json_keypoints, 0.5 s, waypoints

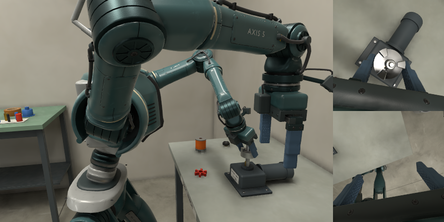R 409 -309 323, 0 0 -100, 0 -100 0, 110. L 483 88 140, 43 26 -87, 52 -85 0, 55. Base. Camera 203 -765 523, -3 97 -25, 100 2 -3
{"right": {"points": [409.2, -308.9, 442.8, 409.2, -243.8, 322.8, 409.2, -373.8, 322.7]}, "left": {"points": [431.9, 56.8, 243.6, 502.4, 56.2, 139.6, 463.6, 120.1, 139.7]}, "base": [0.0, 0.0, 0.000]}

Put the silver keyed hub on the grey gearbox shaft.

{"right": {"points": [409.0, -308.9, 442.9, 409.0, -243.8, 322.9, 409.0, -373.8, 322.9]}, "left": {"points": [431.9, 56.7, 230.7, 499.9, 60.4, 126.7, 466.3, 115.7, 126.9]}, "base": [-0.1, 0.1, 0.000]}
